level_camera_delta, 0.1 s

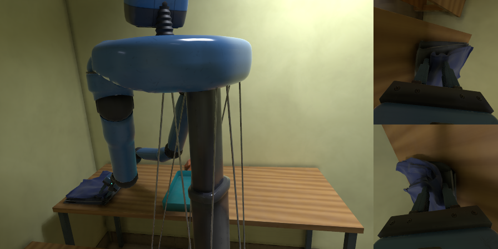R -482 691 1389, -66 75 10, 73 66 -17, 35. L -522 688 1195, -66 74 15, -73 -67 12, 34. Base. Camera 746, -2 25 97, 100 7 0

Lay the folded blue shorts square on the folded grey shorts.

R507497501500500499501 L509499497500500499502 B500500500
